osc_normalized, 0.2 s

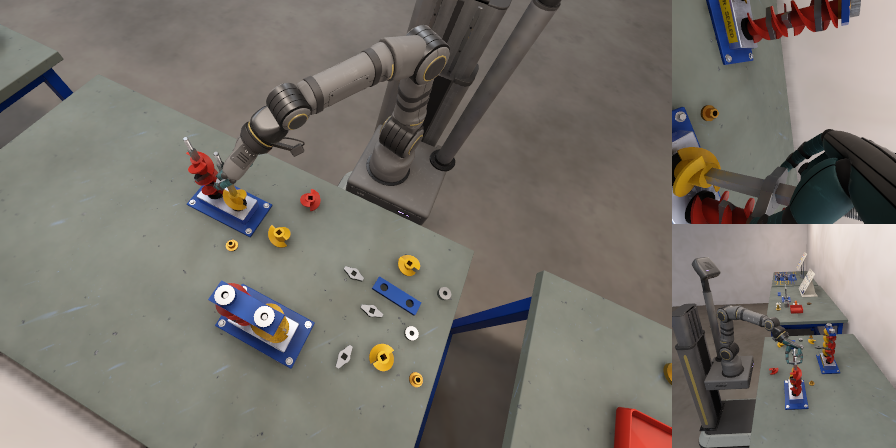R 460 -292 938, -1 -62 -79, 100 -1 0, 34, tips 13 7 105, 13 71 106, 6 37 53. Base. Camera 707 47 1502, -41 -12 -90, -44 90 8

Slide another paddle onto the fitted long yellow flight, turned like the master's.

[0.000, -0.004, -0.239, 0.000, 0.000, 0.000, 0.53, 0.000, 0.000, 0.000, 0.000, 0.000, 0.000, 0.000, 0.000, 0.000, 0.000, 0.000, 0.000]
